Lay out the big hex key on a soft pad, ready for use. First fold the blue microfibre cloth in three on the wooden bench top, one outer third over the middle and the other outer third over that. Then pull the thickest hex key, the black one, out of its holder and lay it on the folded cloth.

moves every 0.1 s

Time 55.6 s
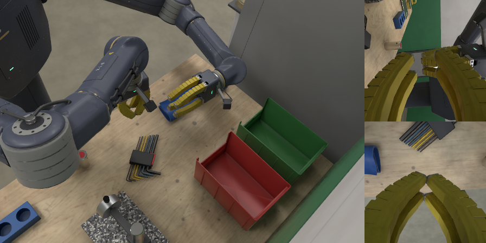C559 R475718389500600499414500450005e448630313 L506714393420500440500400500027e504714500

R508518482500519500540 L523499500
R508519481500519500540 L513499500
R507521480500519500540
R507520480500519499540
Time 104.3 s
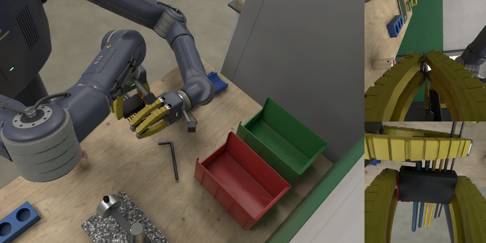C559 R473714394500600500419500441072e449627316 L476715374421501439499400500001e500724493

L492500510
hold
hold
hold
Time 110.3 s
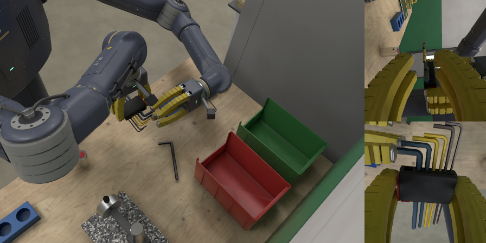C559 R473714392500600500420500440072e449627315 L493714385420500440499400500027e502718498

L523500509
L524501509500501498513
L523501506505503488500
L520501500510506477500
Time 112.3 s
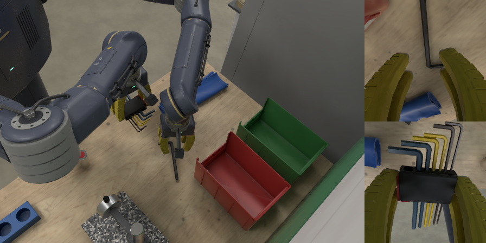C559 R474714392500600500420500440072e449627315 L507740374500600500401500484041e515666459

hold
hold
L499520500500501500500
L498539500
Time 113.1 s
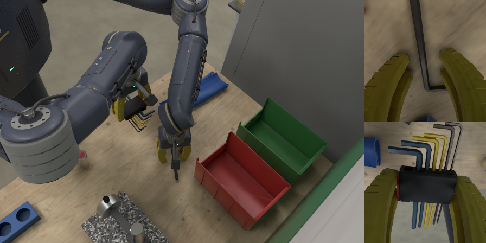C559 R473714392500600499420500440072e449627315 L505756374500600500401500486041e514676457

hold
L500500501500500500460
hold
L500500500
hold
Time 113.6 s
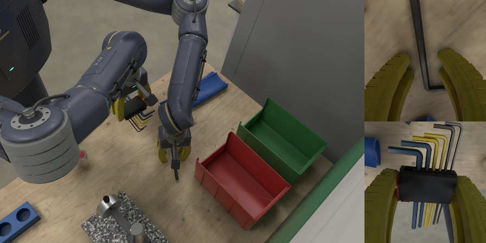C559 R473714392500600500420500440072e449627315 L505756374500600500401500486037e514676457

hold
hold
hold
hold
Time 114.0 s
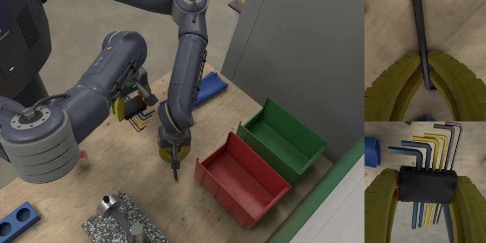C559 R473714392500600500420500440072e449627315 L505756374500600500401500486008e514676457

hold
hold
L500501500500500500513
hold
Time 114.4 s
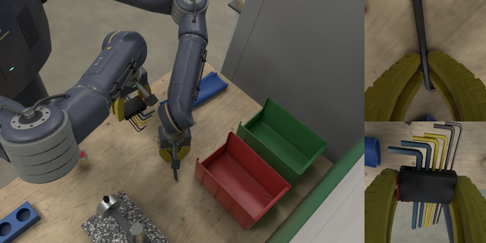C559 R473714392500600500420500440072e449627315 L505756374500600500401500486007e514676457

L501502500
hold
hold
hold
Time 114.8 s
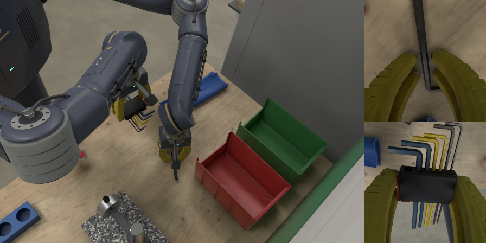C559 R474714392500600500420500440072e449627315 L506756374500600500401500486021e514676457

hold
hold
hold
L499502501
L499503500500500500480
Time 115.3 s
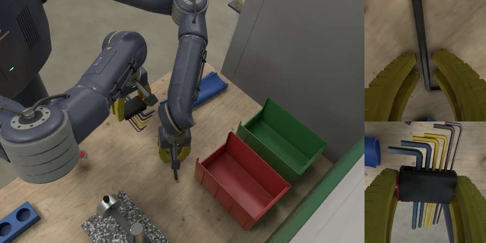C559 R473714392500600500420500440072e449627315 L505756374500600500401500486020e514676457

L500503500
hold
hold
hold
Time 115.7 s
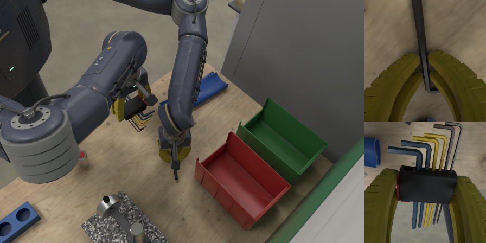C559 R473714392500600499420500440072e449627315 L505757374500600500401500486009e514677457

hold
hold
hold
hold
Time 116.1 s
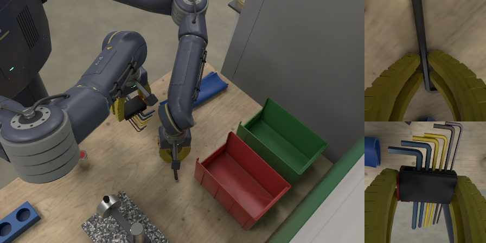C559 R473714392500600499420500440072e449627315 L505757374500600500401500486008e514676457

L500497501
L501491502
L503484502
L503480503
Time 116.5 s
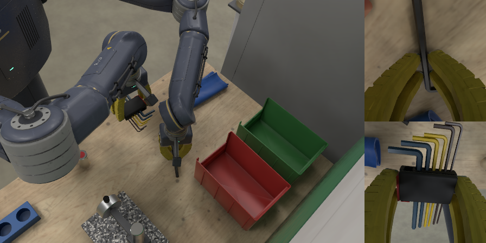C559 R473714392500600500420500440072e449627315 L506752375500600500401500486007e515674458

L504477503
L504478503
L503486502
hold
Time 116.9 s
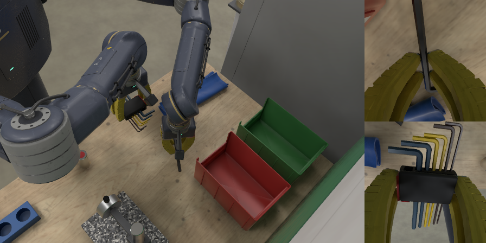C559 R473714392500600500420500440072e449627315 L508745376500600500401500486007e515668460

L500500500
hold
L500500501
L503499508
L506498515500501500500
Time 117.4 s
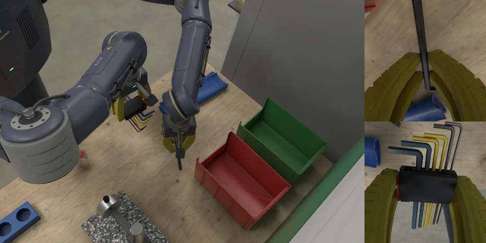C559 R474714392501600500420500440072e449627315 L509745378500600500401500486007e516668461

L508497522500508500500
L509497526500515500500
L511496531500518500500
R500499499500501500500 L513495534500519501500
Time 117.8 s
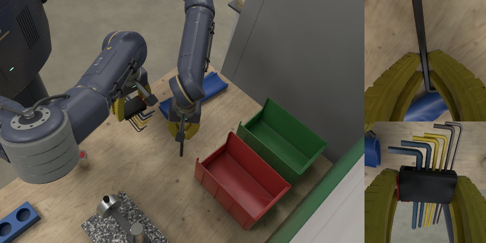C559 R474714392501600500420500440072e448627315 L513744390500600500400500509007e517665472

R503500493500508500500 L513496535500519501500
R507502486500515500500 L513497535500518500500
R510506479500518500500 L512499535501518500500
R512510474500518500500 L512500535501519500500
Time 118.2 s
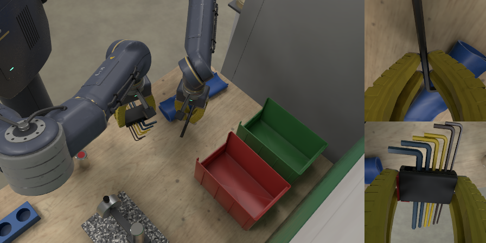C559 R477716385500600500409500459072e446629311 L519743405500600500407500536007e518661487

R511518472500518500500 L512500534500519500500
R510525473500518500500 L512500533500518500500
R508529479499518500500 L512502534501518500500
R507532485500518500500 L513504534501518500500
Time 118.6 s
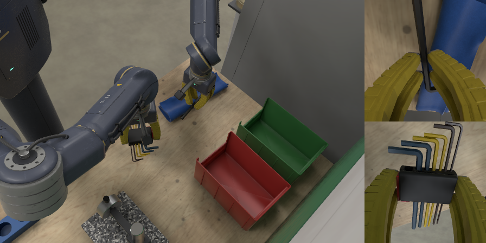C559 R480728375500600500401500485072e444637303 L525743420500600500421500561007e516658500

R506534490500518499500 L512507533500518500500
R504536492500518499500 L510510529500518500500
R502536494499518499500 L508513523501515500500
R502535495500518500500e504526499 L506514516500510500500
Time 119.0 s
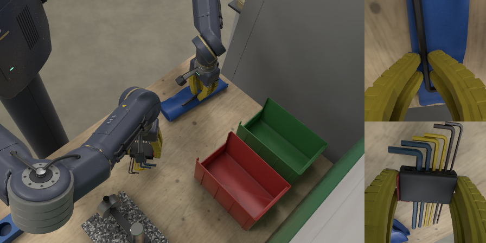C559 R482742372500600499400500510072e445650301 L529747431500600500436500577007e514659510

R502531498500516500500e503524500 L504514510500505500500
R502526500500514499500e503522500 L502511505
R501519500500508499500e502516501 L501506501
R500514499e501510500
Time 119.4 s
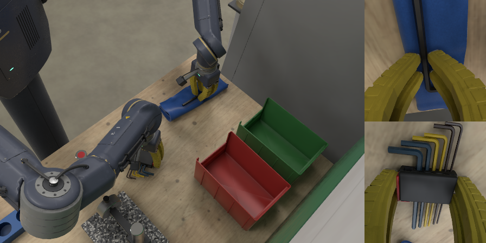C559 R483754371500600499404500529072e447659302 L530752433500600500440500580007e514661512

R499507500e500505500
Re500501500
hold
hold
R500500500500500500527 L500500500500501500518
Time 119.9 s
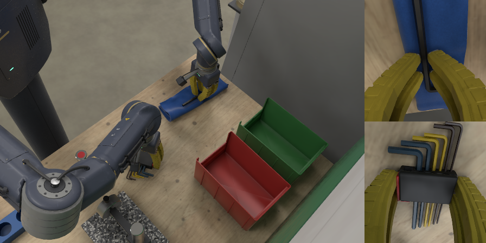C559 R483756371500600500404500529072e447660302 L530752433500600500440500580007e514661512

hold
L500500501500500500500
hold
L500500500
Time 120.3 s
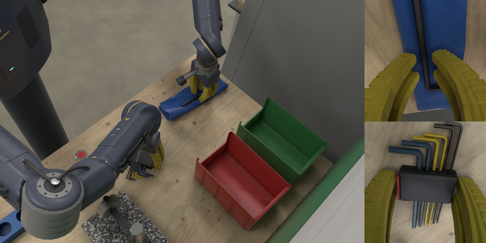C559 R483756371500600500404500529085e447660302 L530752434500600500440500580025e514661512

hold
hold
hold
R500498500 L500498500
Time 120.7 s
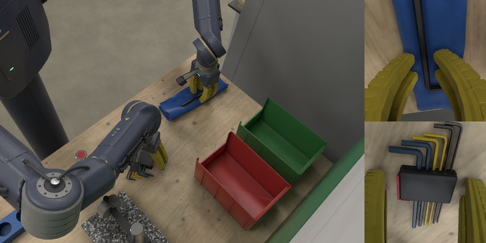C559 R483756371500600500404500529100e447660302 L530752433500600500440500580025e514661512

R500488500 L500487500
R499476500 L500474500
R498464500 L500463503
R496458500 L499457507
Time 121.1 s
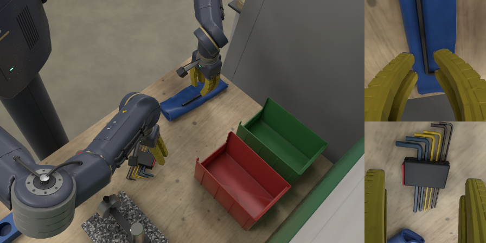C559 R482744371501600500404501529100e445654300 L530740434500600500440501580025e513655514

R493454500500500501500 L498454510
R489455499 L496455511
R486456499 L494457515
R484458499 L493460519
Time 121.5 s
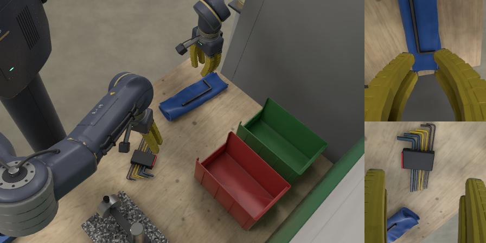C559 R477724371500600500404500529100e440640298 L528720440501600499440501580025e509644521

R482464499 L494466521
R481473499 L496474520
R488486499 L498485512
R496496500
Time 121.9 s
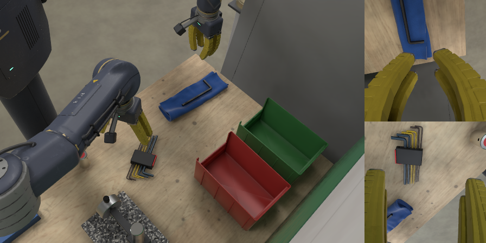C559 R470714371500600500404500529100e435632296 L527711447500600499440501580025e504639529

hold
hold
R500500500
hold
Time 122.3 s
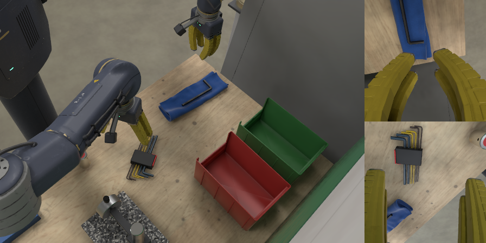C559 R471715371500600500404500529100e435632296 L527711447500600500440500580025e504639529

hold
hold
hold
hold
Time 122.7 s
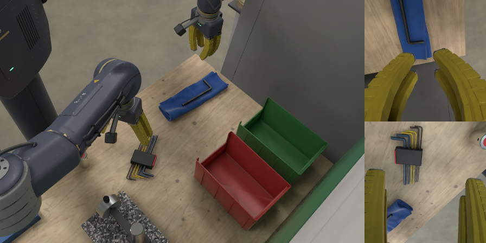C559 R471715371500600500404500529100e435632296 L527711447500600500440500580025e504639529

hold
hold
hold
hold
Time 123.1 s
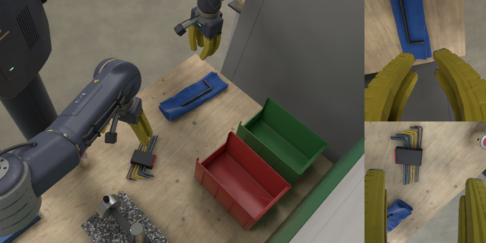C559 R471715371500600500404500529100e435632296 L527711447500600500440500580025e504639529

done
